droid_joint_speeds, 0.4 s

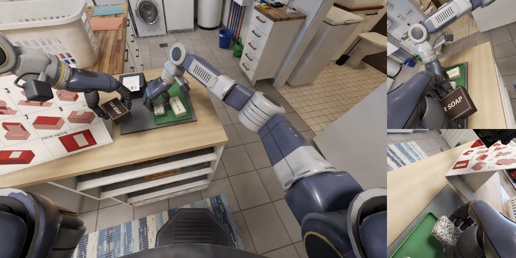R joints -8 79 -62 41 92 -77 -71, 552 146 972, 14 5 -99, -35 94 0, 41, tips 16 26 123, 21 82 125, 4 82 125, -13 79 121, -28 81 109. L joints 76 90 -59 112 108 -82 -7, 398 226 1112, 0 0 -100, -67 74 1, 47, tips 15 -16 124, 21 -78 126, 4 -78 125, -12 -78 121, -28 -90 109. Torso joints 570. Base. Head 0 54. Camera 107 2 1424, 58 0 -81, 0 -100 0

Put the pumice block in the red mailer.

[0.32, 0.18, 0.02, 0.51, 0.05, -0.15, 0.53, 0.73, 0.001, 0.003, -0.001, 0.000, 0.000, 0.000, 0.000, 0.000, 0.000, 0.000, -0.003, 0.000, 0.000, -0.003, 0.000, -0.01, 0.00, 0.00, 0.00, 0.00, 0.00, 0.01, 0.66, 0.000, 0.000, 0.000, 0.000, 0.000, 0.000, 0.000, 0.000, 0.000, 0.000, 0.000, 0.000, 0.000, 0.000, 0.000, 0.001, 0.000, 0.000, 0.000, 0.00, 0.00]
